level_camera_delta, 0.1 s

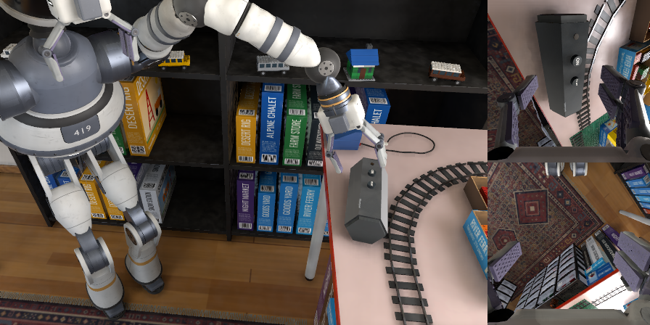R -258 326 628, 0 100 0, 77 0 64, 120. L 255 561 645, 43 86 -27, 84 -49 -24, 85. Camera 675, 0 66 75, 100 0 0

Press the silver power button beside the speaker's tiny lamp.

R500500500 L509494500504498499460
